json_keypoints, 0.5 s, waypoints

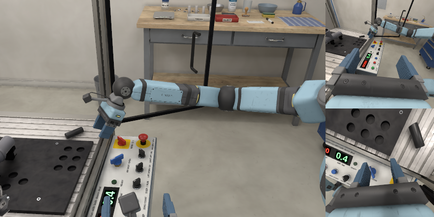R 752 -443 872, 45 26 -86, 54 -84 3, 51. L 562 58 1056, 18 -98 -7, -98 -18 -5, 94. Camera 510 427 1473, 3 -87 -50, -100 -4 2
{"right": {"points": [698.2, -473.7, 975.0, 733.0, -412.8, 871.3, 771.3, -472.5, 873.4]}, "left": {"points": [541.1, 175.8, 1064.7, 506.4, 48.1, 1053.6, 618.5, 68.0, 1059.1]}}

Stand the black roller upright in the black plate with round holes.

{"right": {"points": [787.7, -520.6, 946.4, 869.7, -470.5, 864.7, 879.8, -547.7, 864.6]}, "left": {"points": [541.3, 175.7, 1064.6, 506.6, 48.0, 1053.5, 618.7, 67.9, 1058.9]}}
